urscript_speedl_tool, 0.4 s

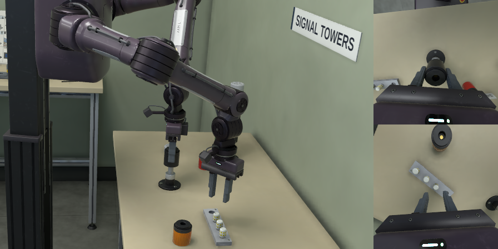R 147 679 1300, 0 100 0, -82 0 57, 36. L 5 668 1534, 0 100 0, 1 0 100, 49. Base. Camera 1538, 3 34 94, 100 -8 0

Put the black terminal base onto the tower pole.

speedl(in_tool([0.000, 0.000, 0.000, 0.00, 0.00, 0.00]), a=5) # right
rq_move(171) # right
speedl(in_tool([-0.002, -0.001, -0.005, 0.00, 0.00, 0.00]), a=5) # left
rq_move(113) # left
set_base([0.000, 0.000, 0.000])
